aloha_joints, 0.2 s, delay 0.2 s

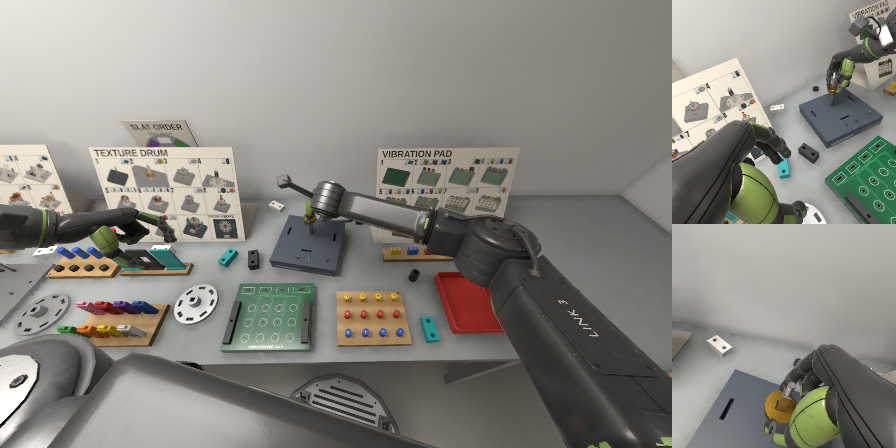R joints 76 -6 -92 71 -139 60 -84, 526 214 126, -1 39 -92, 100 3 0, 21, tips 15 20 124, 14 69 125, 6 45 63, -10 43 56, -22 42 51. L joints 78 127 -84 121 126 -49 -12, 260 441 233, 0 -42 -91, -100 0 0, 52, tips 15 -14 124, 24 -80 125, 6 -81 125, -10 -40 66, -21 -39 60. Torso joints 444. Base. Camera 97 23 611, 64 16 -75, 25 -97 0
[1.357, 2.225, -1.475, 2.114, 2.202, -0.861, -0.205, 0.54, 0.015, -0.014, 0.124, 0.024, -0.080, 0.125, 0.006, -0.081, 0.125, -0.010, -0.040, 0.066, -0.021, -0.039, 0.060, 1.331, -0.112, -1.601, 1.239, -2.434, 1.040, -1.469, 0.22, 0.015, 0.020, 0.124, 0.014, 0.069, 0.125, 0.006, 0.045, 0.063, -0.010, 0.043, 0.056, -0.022, 0.042, 0.051, 0.444, 0.000, 0.000, 0.000]

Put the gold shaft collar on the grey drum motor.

[1.357, 2.225, -1.475, 2.113, 2.202, -0.861, -0.205, 0.54, 0.015, -0.013, 0.124, 0.024, -0.080, 0.125, 0.006, -0.081, 0.125, -0.010, -0.040, 0.067, -0.021, -0.039, 0.060, 1.272, -0.116, -1.637, 1.193, -2.485, 0.965, -1.454, 0.07, 0.018, 0.041, 0.119, 0.018, 0.048, 0.119, 0.006, 0.045, 0.063, -0.010, 0.043, 0.056, -0.021, 0.041, 0.051, 0.444, 0.000, 0.000, 0.000]
